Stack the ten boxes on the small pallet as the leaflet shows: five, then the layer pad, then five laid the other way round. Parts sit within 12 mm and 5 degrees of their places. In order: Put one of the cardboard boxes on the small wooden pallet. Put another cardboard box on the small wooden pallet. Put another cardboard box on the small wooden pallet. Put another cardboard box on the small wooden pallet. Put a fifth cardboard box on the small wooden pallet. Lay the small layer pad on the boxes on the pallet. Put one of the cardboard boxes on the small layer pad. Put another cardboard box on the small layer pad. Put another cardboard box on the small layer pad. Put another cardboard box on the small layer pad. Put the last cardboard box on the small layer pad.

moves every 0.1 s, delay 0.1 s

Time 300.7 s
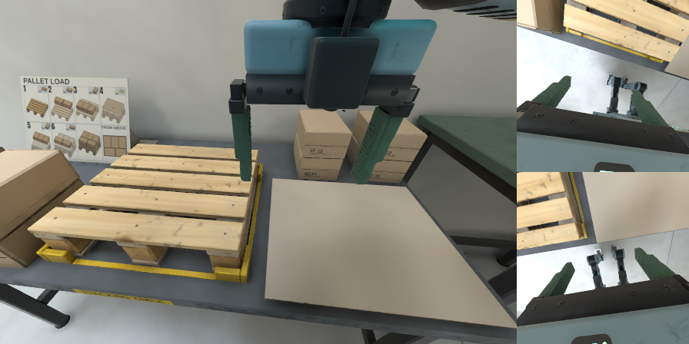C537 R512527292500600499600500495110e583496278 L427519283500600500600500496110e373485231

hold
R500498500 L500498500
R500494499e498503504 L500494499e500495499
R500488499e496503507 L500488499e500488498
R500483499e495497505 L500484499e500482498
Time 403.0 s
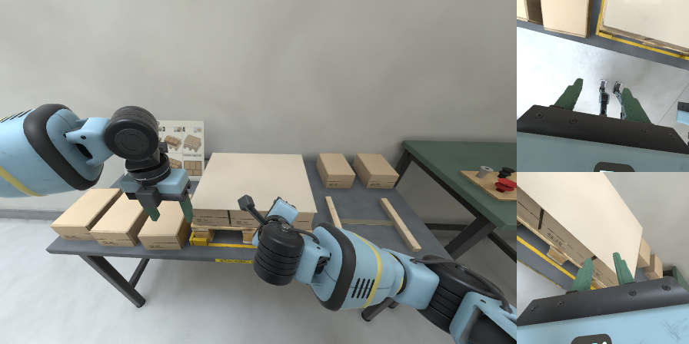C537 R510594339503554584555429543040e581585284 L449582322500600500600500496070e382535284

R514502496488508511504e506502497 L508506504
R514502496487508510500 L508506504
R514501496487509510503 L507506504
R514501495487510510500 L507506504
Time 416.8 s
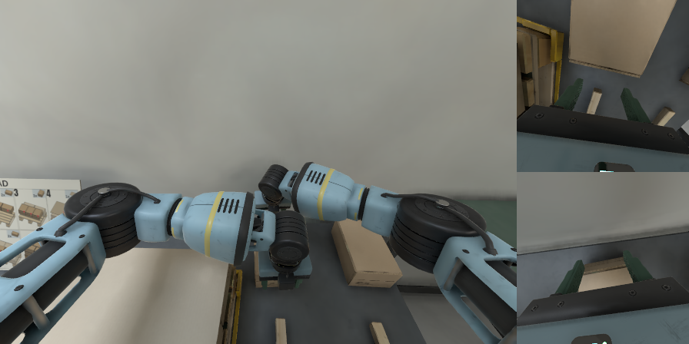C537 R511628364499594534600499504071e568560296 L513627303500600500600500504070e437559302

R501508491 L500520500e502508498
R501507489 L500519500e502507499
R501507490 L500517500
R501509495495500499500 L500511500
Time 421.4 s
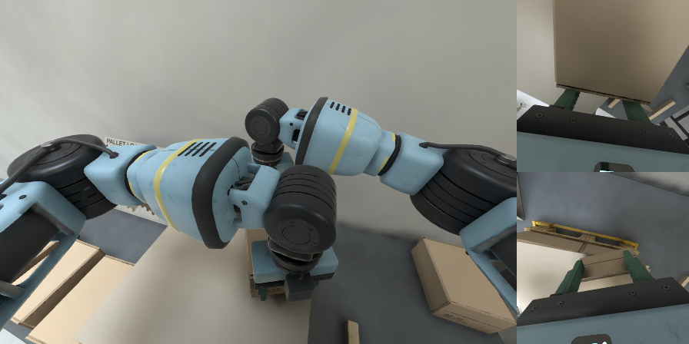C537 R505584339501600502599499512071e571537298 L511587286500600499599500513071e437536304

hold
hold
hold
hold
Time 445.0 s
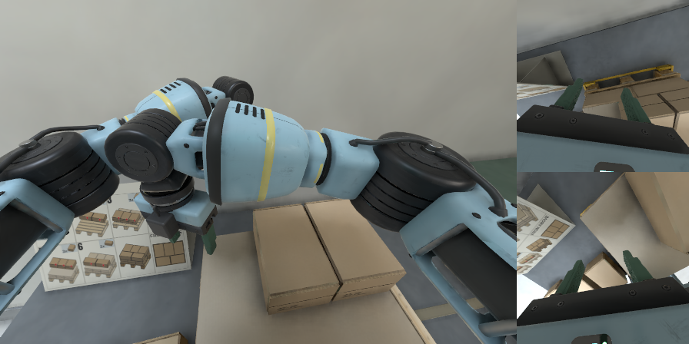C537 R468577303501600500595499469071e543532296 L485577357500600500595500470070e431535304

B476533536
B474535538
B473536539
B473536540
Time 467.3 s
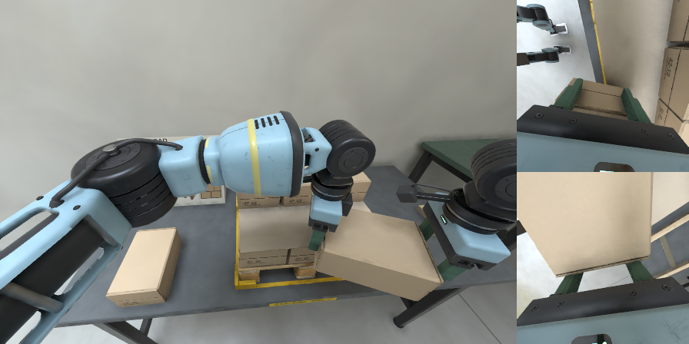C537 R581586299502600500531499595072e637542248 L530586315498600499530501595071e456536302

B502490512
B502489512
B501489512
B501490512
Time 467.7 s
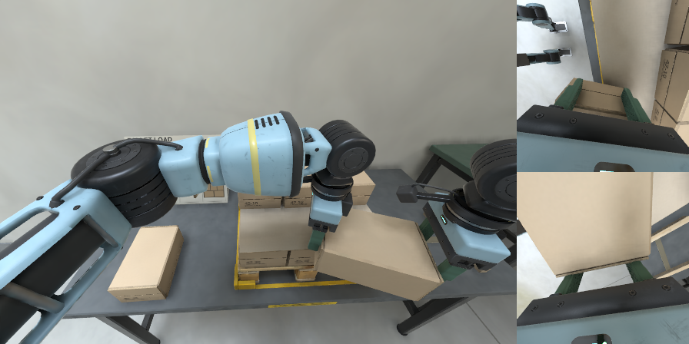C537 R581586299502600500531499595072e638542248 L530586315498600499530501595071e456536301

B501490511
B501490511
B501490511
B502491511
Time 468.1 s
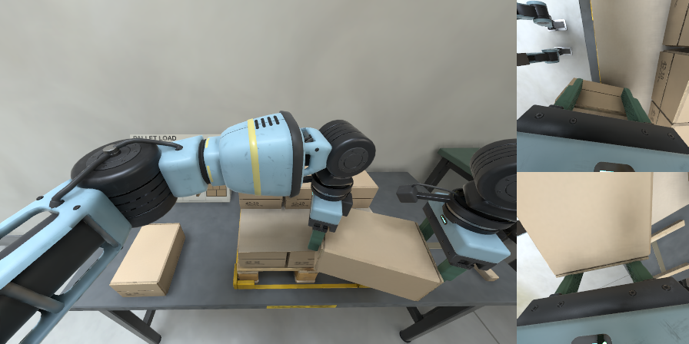C537 R581586299502600500531499595072e637542248 L530586315498600499530501595071e456536302

B502491510
B501492509
B500493508
B501493508
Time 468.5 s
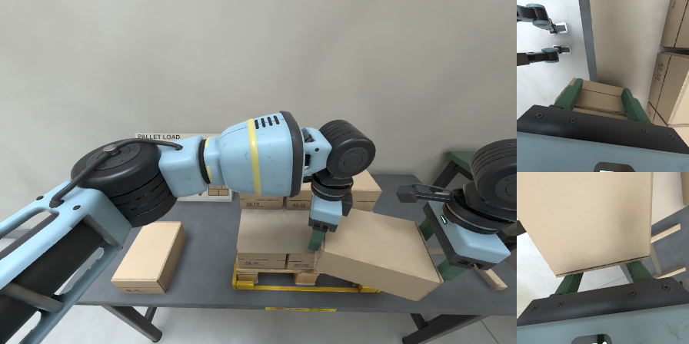C537 R581586299502600500531499595072e637542248 L530586315498600499530501595071e456536301

B501494507
B501495506
B500495505
B500496504
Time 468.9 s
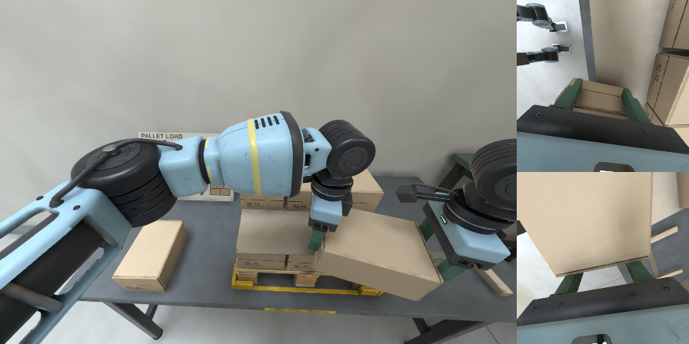C537 R581586299502600500531499595072e638542248 L530586315498600499530501595071e456536301

B500497503
B500498502
hold
B500500501
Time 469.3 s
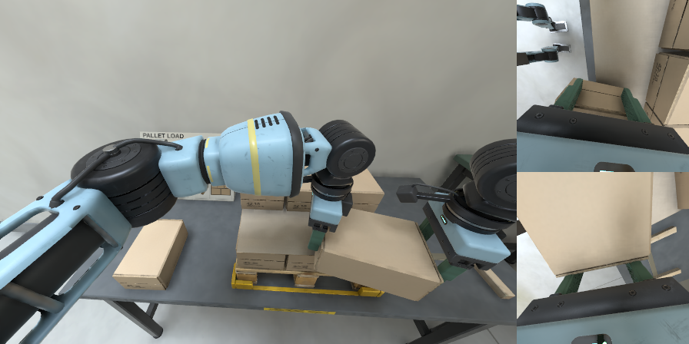C537 R581586299502600500531499595072e638542248 L530586315498600499530501595071e456536301

B501499502
B501498502
B500497503
B500496505
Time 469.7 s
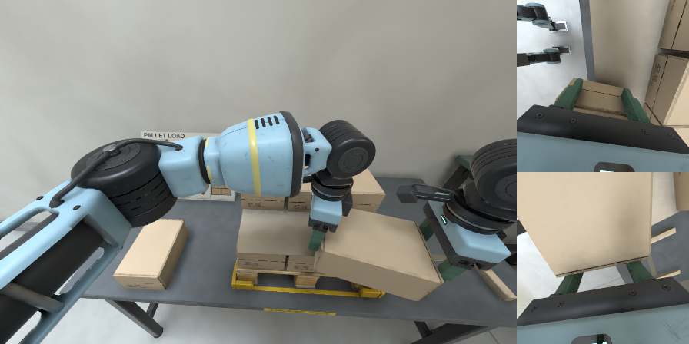C537 R581586299502600500531499595072e638542248 L530586315498600499530501595071e456536301

B501495506
B501494506
B501493507
B501493508
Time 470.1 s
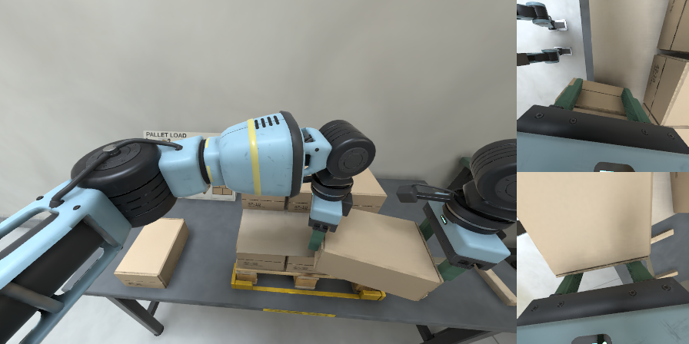C537 R581586299502600500531499595072e638542248 L530586315498600499530501595071e456536301

B501492509
B501491510
B501491511
B501491511
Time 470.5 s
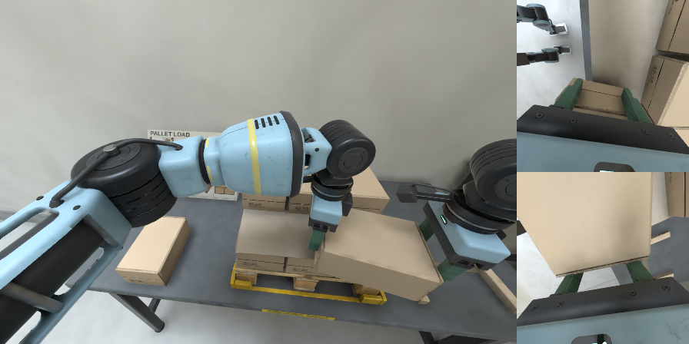C537 R581586299502600500531499595072e638542248 L530586315498600499530501595071e456536302

B501490511
B501490512
B501490512
B501489512
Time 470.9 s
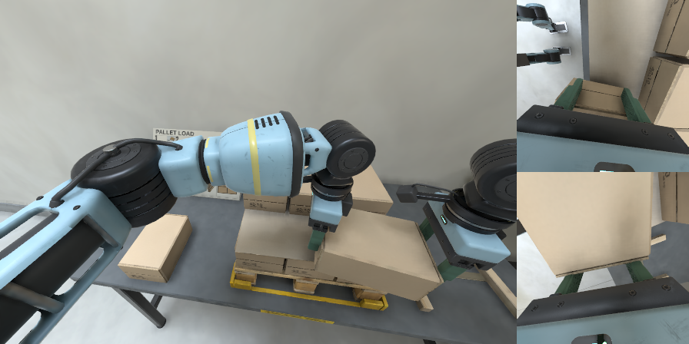C537 R581586299502600500531499595072e637542248 L530586315498600499530501595071e456536302

B502489512
B502490512
B501490511
B501490511
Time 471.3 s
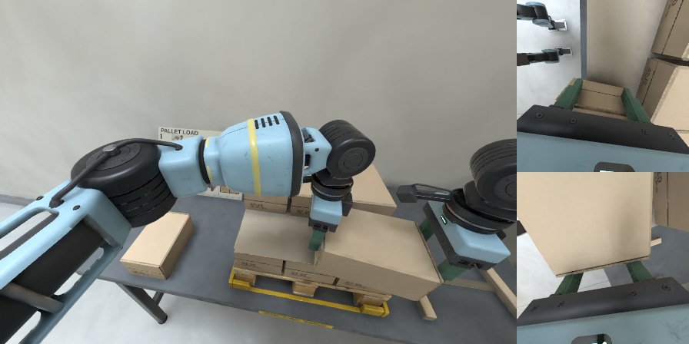C537 R581586299502600500531499595072e638542248 L530586315498600499530501595071e456536301

B501491511
B501491510
B501491509
B501492509
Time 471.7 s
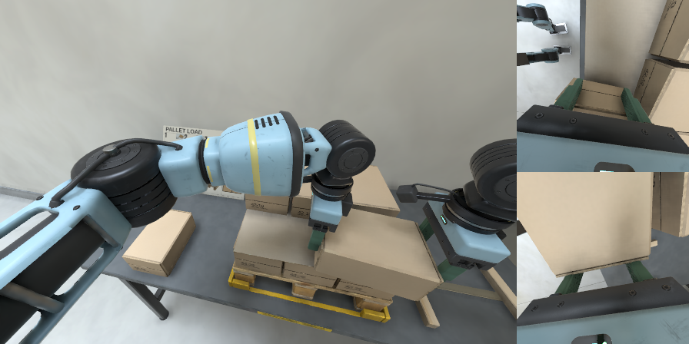C537 R581586299502600500531499595072e637542248 L530586315498600499530501595071e456536301

B501493508
B501494507
B501495506
B500496505
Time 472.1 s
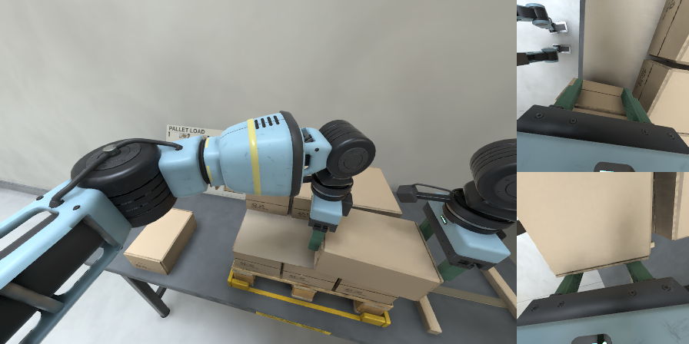C537 R581586299502600500531499595072e638542249 L530586315498600499530501595071e456536301

B500497504
B500497503
hold
hold
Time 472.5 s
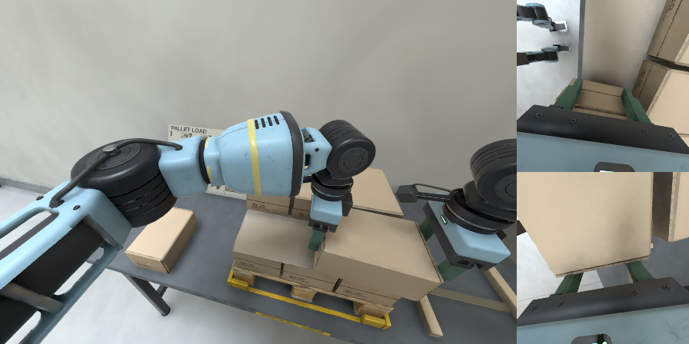C537 R581586299502600500531499595072e638542249 L530586315498600499530501595071e456536301

hold
hold
R491499508500496501500 L513498497501497498500
R493502515500493501500 L514501500501495498500
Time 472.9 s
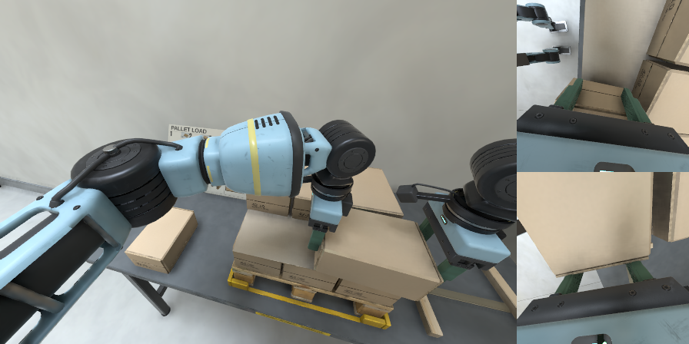C537 R582586300502600501530499595072e638542249 L531586315499600499529501596071e456537301

R492505517499494501500 L514505502501495498500
R491507515499495501500 L513506503501497498500
R491508510 L514506501
R490506506 L513505499501499499500
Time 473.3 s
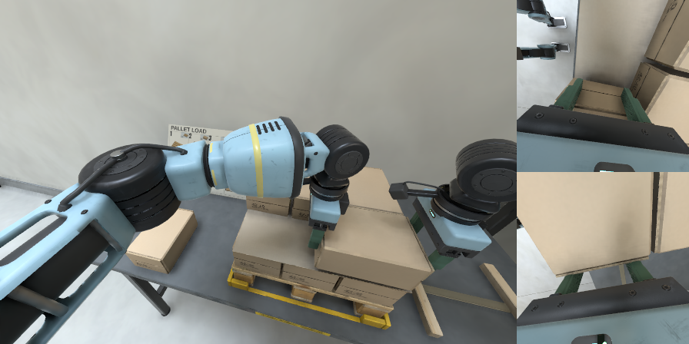C537 R583590306502600500525499597072e636544251 L531590319499600499524501597071e457539301

R489504504 L513503497
R488502502 L512501496
R488500501 L512500495501500498500
hold
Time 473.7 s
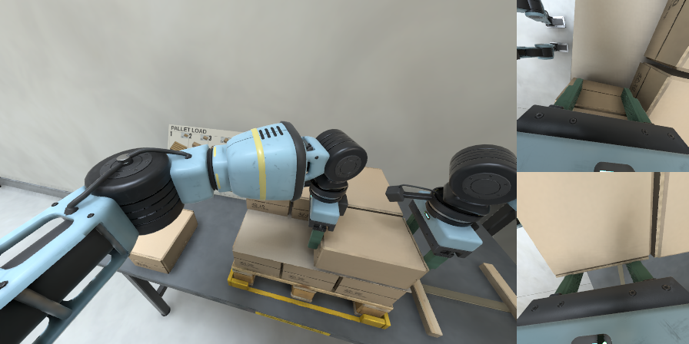C537 R584592307502600501525499597072e636545252 L532592319499600500524501597071e458540301

hold
R491499500 L507500496
R496497499 L503499497
R500492498 L499494498
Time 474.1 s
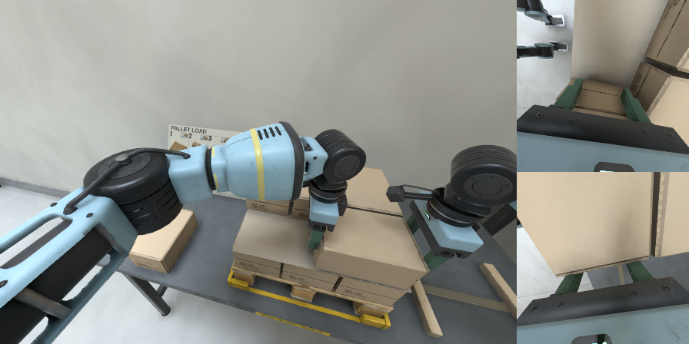C537 R584592306501600501525499597072e636545251 L532592319500600499524501597071e457540301

R504483497 L495486499
R503469498500500500500 L494470501
R500463498500502500500 L492462504500501500500
R488470496500506500500 L488469510500506500500
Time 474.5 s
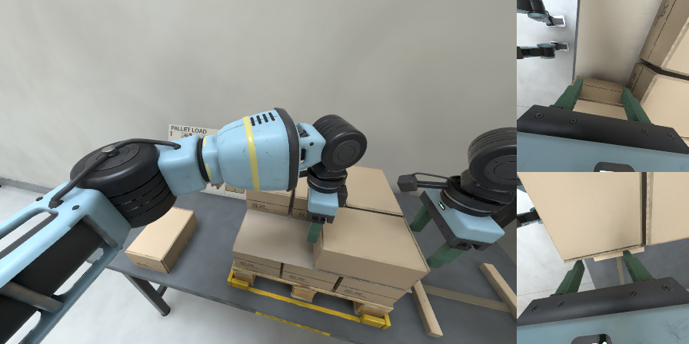C537 R585582306501600501525499597071e637543251 L530583320501600500524500597070e455537302

R476481494500511500500e492491515 L482482516500511501500
R466491493500514500500e489493520 L476492521500515501500
R461498493500516500500e486495524 L474497523500517500500e479496502
R458501493500518500500e481496528 L474500524500518500500
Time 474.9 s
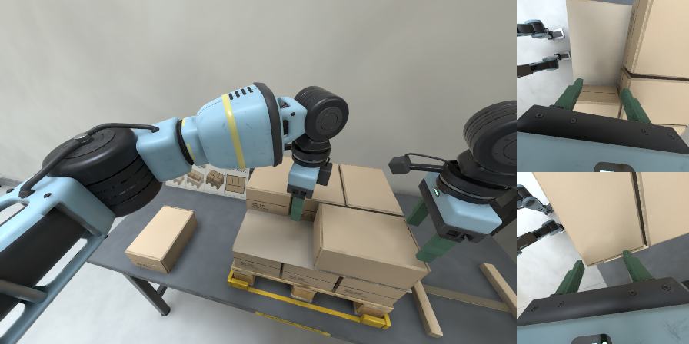C537 R571575303501600501544499590071e632539260 L520576328500600500545500589070e448532303

R456501493500518501500e480496528 L475500524500518500500
R456501493500518501500 L476501522500517501500
R455500494500518501500 L477500522501517501500
R454500495500518500500 L478501521501518500500
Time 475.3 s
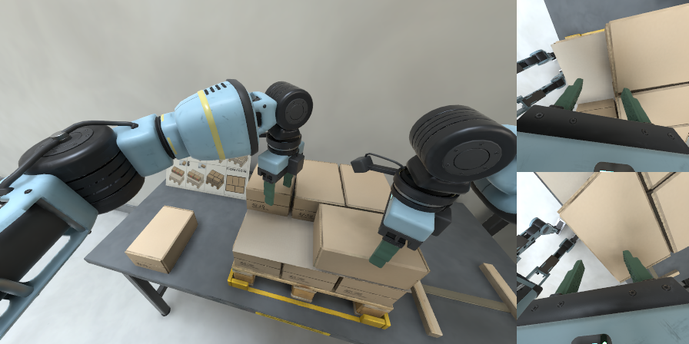C537 R554576300501600500565499576071e625537269 L510576337500600500565500576070e443532303

R453500496500518500500 L479500520500518500500
R452501497500518501500e464492528 L480500519500518500500
R452501498500518501500 L480500518500518500500
R451500498501518501500 L481500517500518501500
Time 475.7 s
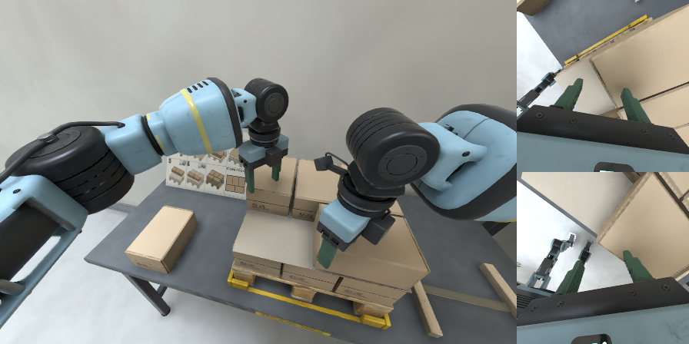C537 R533576298501600500583499556071e609535283 L501576346501600500583500556070e438533304

R450500499501518501500 L482500516500518501500
R450500501500517501500 L482501515500517500500
R450500502500517500500 L483500514501517500500
R449501503501518500500e452491512 L483500513501518500500
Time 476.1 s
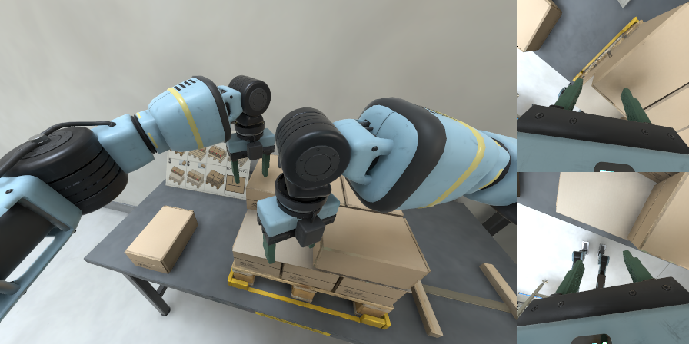C537 R511576298501600500595500531071e589532293 L493576353500600500595500532070e436533304

R449501504501518501500 L483500511500518500500
R449500506500518501500 L484501510500517501500
R449500507500517501500 L484501509500517501500
R449500508501517501500 L484500508500518500500
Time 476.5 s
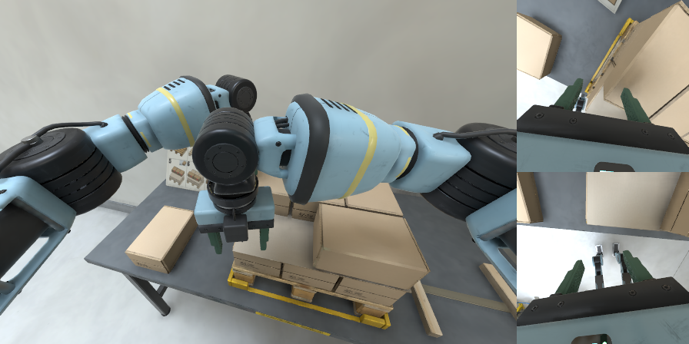C537 R488576301501600500600499504071e567530298 L486576358500600500600500505070e433534304

R451501508501517500500 L484500507500517500500
R459500508501514500500e458497494 L487500505500514500500
R469500507501511501500e470496494 L491500503500511500500e494495499
R484500504500506501500 L495499501e497495500
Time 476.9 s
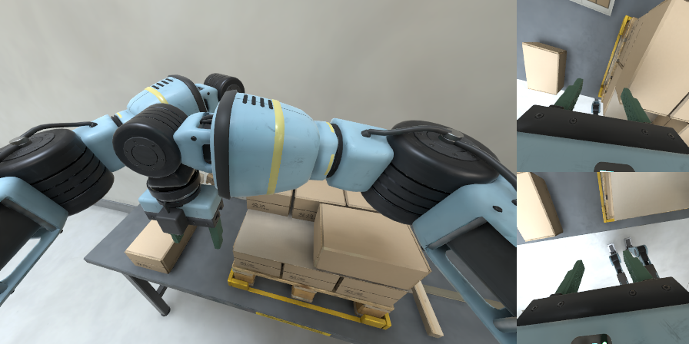C537 R469576304502600500598499481071e546528296 L480576360501600499598499481070e430534304

L499498500501502500500
R500501500
hold
hold
B501503500
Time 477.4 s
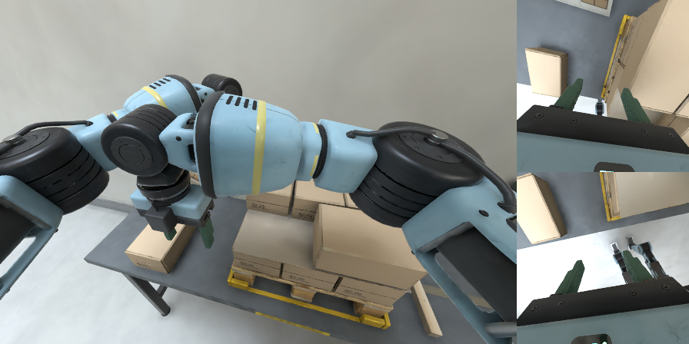C537 R466576305501600500597499478071e541528295 L479576361500600500597500477070e428533303

L500500500 B502507500
B502512500
B503517500
R499500500 B505522500
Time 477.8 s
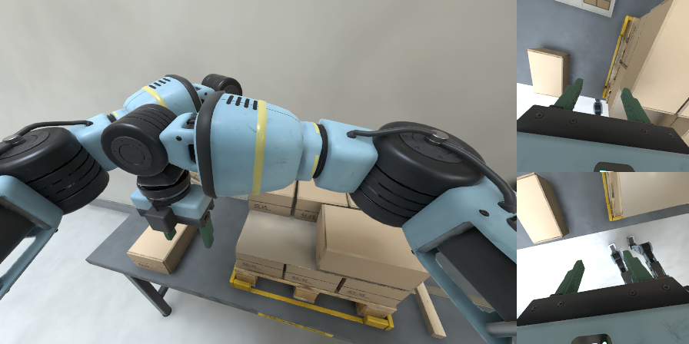C537 R466576305501600500597499478071e540528295 L479576361500600500597500477070e427533304

B506526499
B506529499
B507532500
B507534500
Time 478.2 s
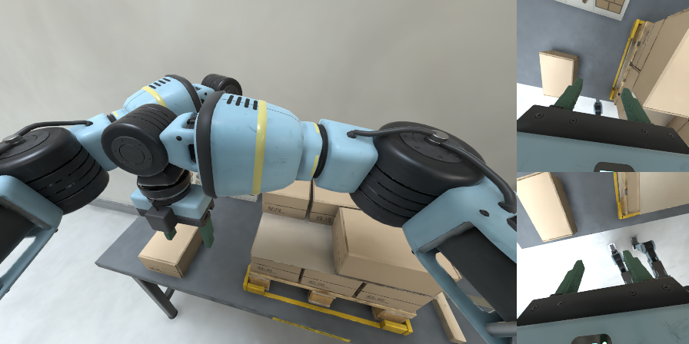C537 R466576305501600500597499478071e541528295 L479576361500600500597500477070e428533303

B507536499
B508536499
B508536500
B507535500
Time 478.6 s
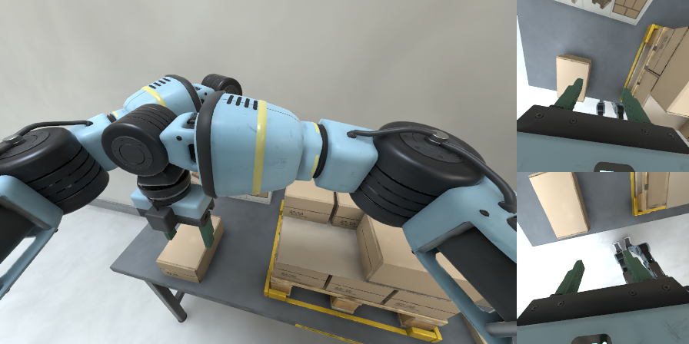C537 R466576305501600500597499478071e542528295 L479576361500600500597500477070e428533304

B507534499
B507531499
B506528500
B505525500
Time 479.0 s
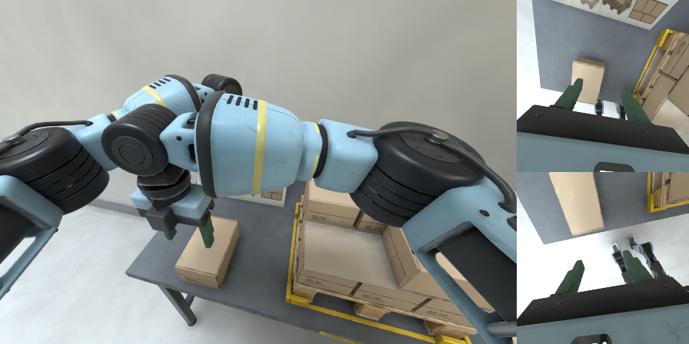C537 R466576305501600500597499478071e542528295 L479576361501600500597500477070e429533304

B504521500
B503517500
B503512500
B502506499
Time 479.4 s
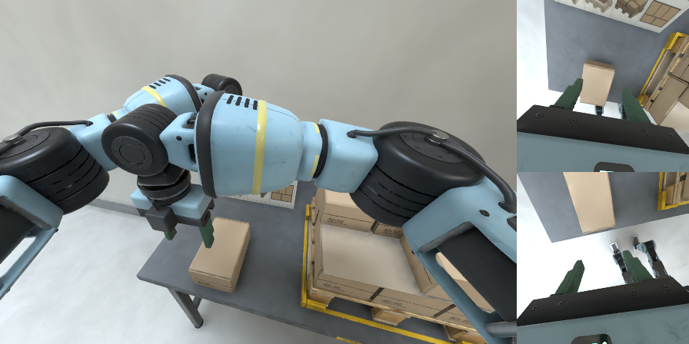C537 R466576305501600500597499478071e542528295 L479576361501600500597499477070e429533304

hold
hold
hold
hold
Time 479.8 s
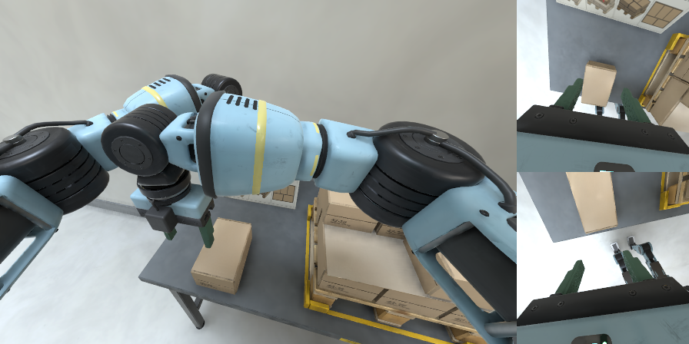C537 R466576305501600500597499478071e541528295 L479576361500600500597500477070e428533304

hold
hold
hold
R500512500 L500512500
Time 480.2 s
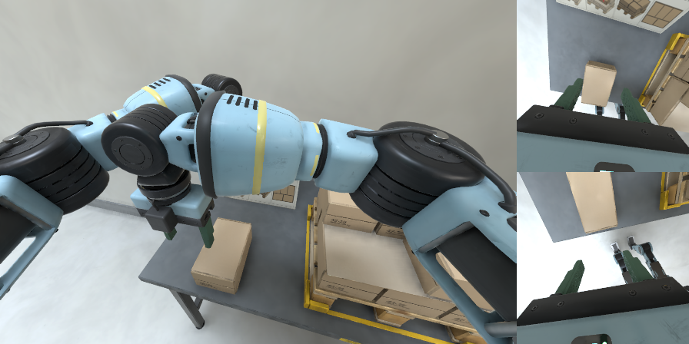C537 R466576305501600500597499478071e541528295 L479576361500600500597500477070e428533303

R500526500 L500526500
R500539500 L500539501
R500546500 L500546501
R500549500e501524501 L500550500
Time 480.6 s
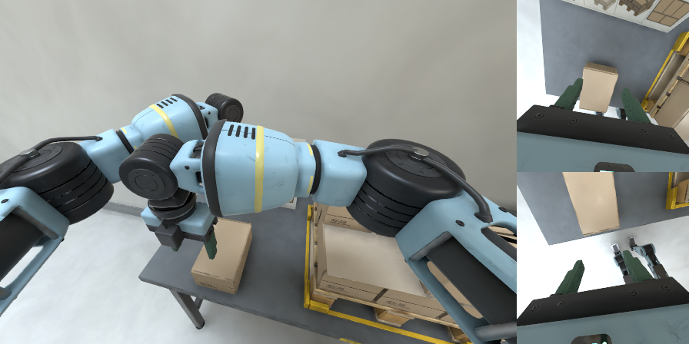C537 R466589305501600500597499478071e542534296 L479589361500600500597500477070e427539304

R500549499e500523500 L499550499
R500549499e500525500 L499549500
R501549500e499527499 L500549499e503523499
R500540500e499522498 L500541500
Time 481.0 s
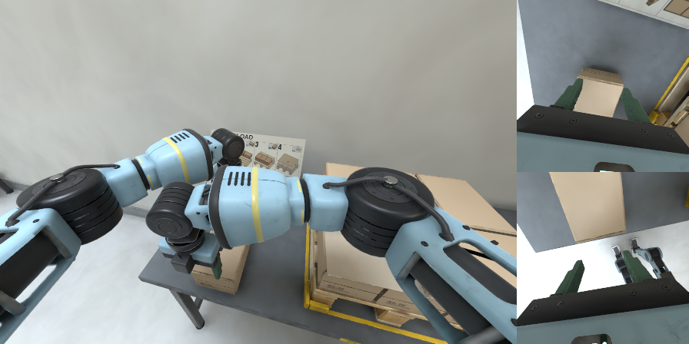C537 R466611304501600500597499478071e541545296 L479611360500600500597500478070e427550303

R500529500e498516497 L500529500
R500517499500499500500e500510498 L500517499
R500505500e500502500
L500501500
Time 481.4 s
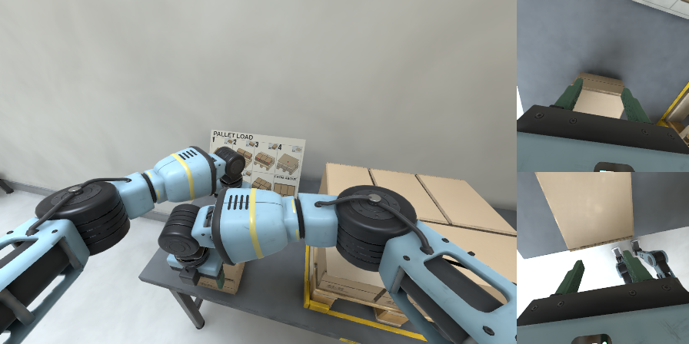C537 R466622304501600500598499478071e541553295 L479622360501600500597500478070e429556303

hold
hold
hold
R501508501 L500507500
R501516502 L500515500
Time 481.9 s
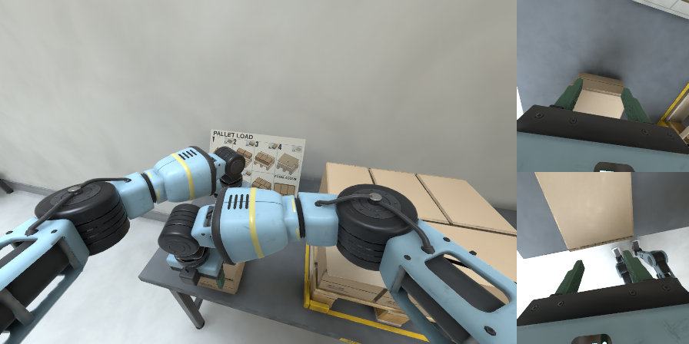C537 R466623305501600500598499478071e541553295 L479623361501600500597500478070e429557303

R501523501 L500523500
R500527500 L500527500
R500527501 L500527499
R500523501 L500523498
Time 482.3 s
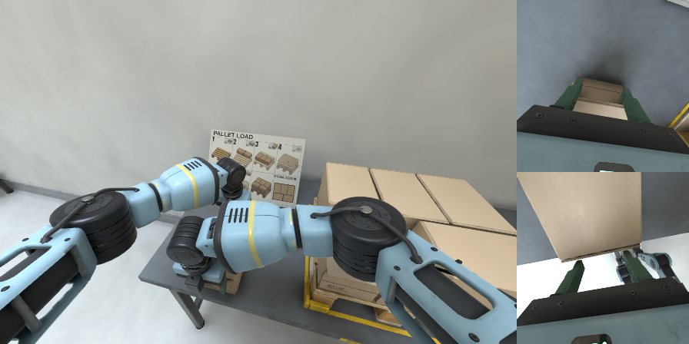C537 R467633305501600499598499478071e540558294 L479633360501600500598500478070e431561302

R501513504 L499514496
R502505507 L498506492
R502501509e501497500 L498501491
R502501510 L498501489
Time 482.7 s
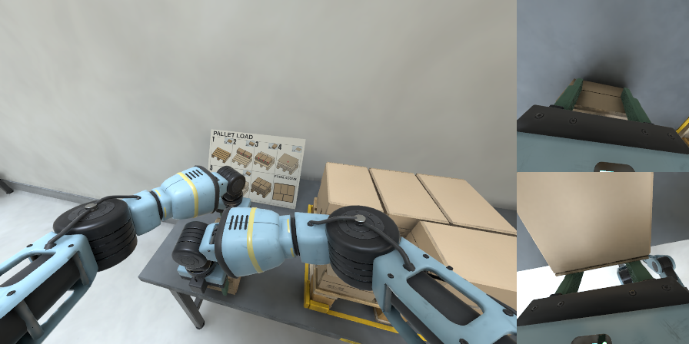C537 R467638306501600499598499478071e539562293 L478638359501600501598500479070e430565301

R503500510
hold
hold
R507491511501498501500 L501491491499500500500
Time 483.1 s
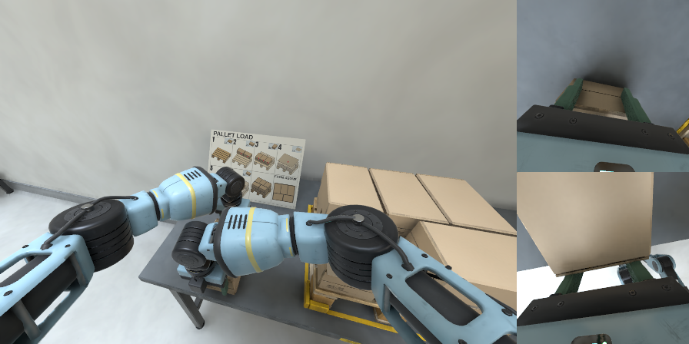C537 R467638306501600499598499478071e539562293 L478638358500600501598500479070e429565301

R512480510501497501500 L503480489499498500500e489488502
R523468509502493500500 L507470488499494500500e490483503
R534462506502488500500 L512465485498490500500e493483503
R541459505502485500500 L515463483498487499500e494483503
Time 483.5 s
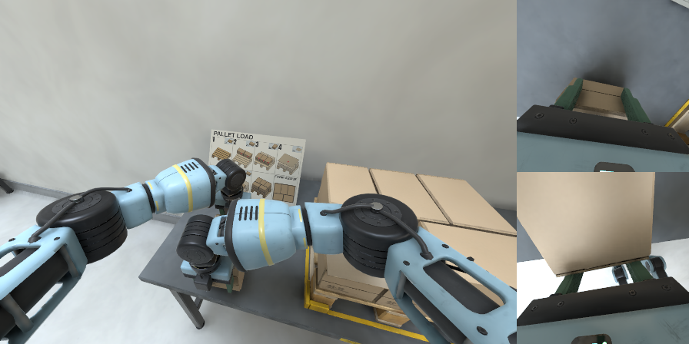C537 R473630305500600499599499486071e544557295 L479628357500600502599500487070e427561301

R543459505501484500500 L517464482498486499500
R543459505501484500500 L518464480498486499500
R543459505501484501500e546472500 L520464479498485499500
R542459506501484501500e544472497 L521463478499485499500
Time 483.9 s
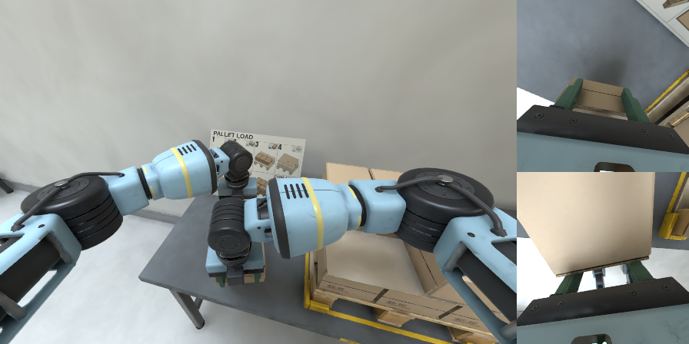C537 R491614301501600499600499510071e563547298 L485612353500600501599500511070e426553303

R541459506501484501500e545473493 L522462477499486499500
R540458506501484501500e544477490 L523462476499486498500
R539458507501484501500e543478487 L524462475499486498500
R539463506500484501500 L525468473499485498500
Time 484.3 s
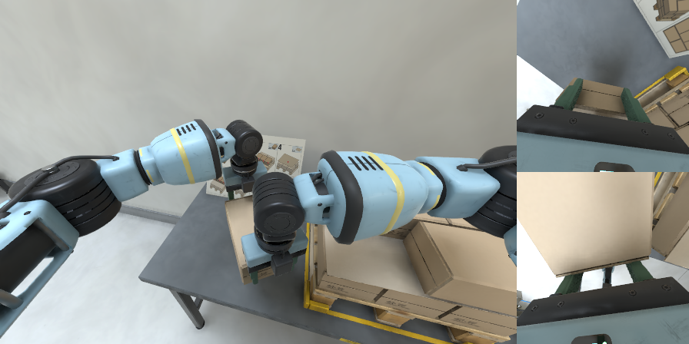C537 R509598299502600499594499534071e582536296 L490597348499600501594501535070e428546304

R539468507501483501500 L527471473499485498500
R539478507501482502500 L529481471499484498500
R540487507500482502500 L531489470500483497500
R540492507500482502500 L533494469500483497500e513496501
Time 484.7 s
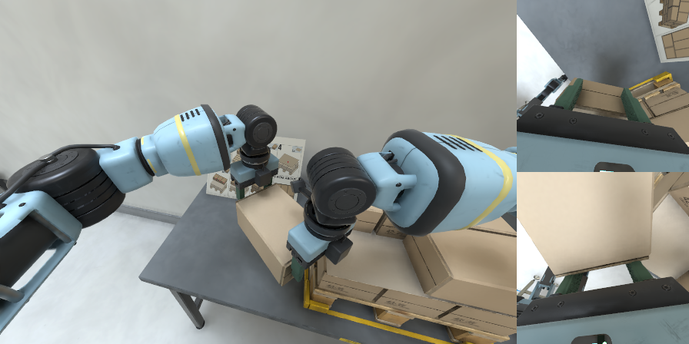C537 R529588298502600500582499558072e601532288 L497588341498600500581502559071e431541304

R538494507500481502500 L534496469500483497500
R537493507500481502500e531500474 L535495468500483497500
R535493507500481502500 L536495467501483497500
R534494507500480502500 L537495467501482497500
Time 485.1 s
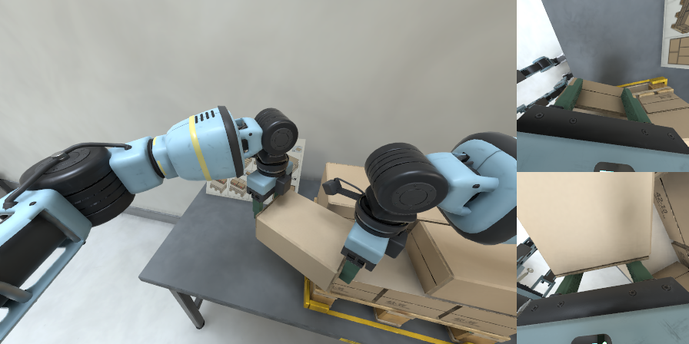C537 R549587299502600500563499578072e618533275 L506587332498600499562502579071e436540304

R533495507499480502500 L538495467501482497500
R531495507499480501500 L539495467501482497500
R528495507499481501500 L539495468502482497500
R521495506499483502500 L536495471502485497500
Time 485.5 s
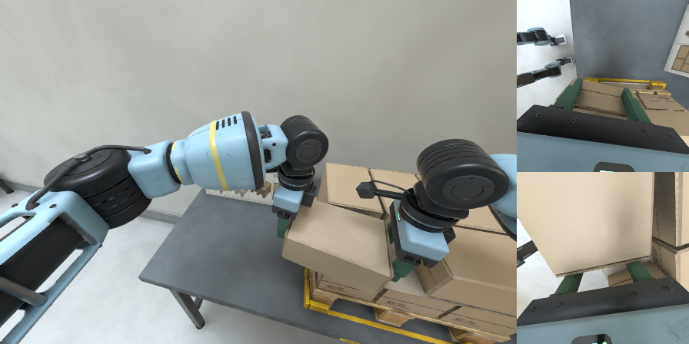C537 R567587300502600500539499592072e630536262 L517586321498600499537502593071e443541304

R512496504499487502500 L531495477501489497500
R501497502499492501500 L523496485501494497500
R492496502
L512496494502500498500
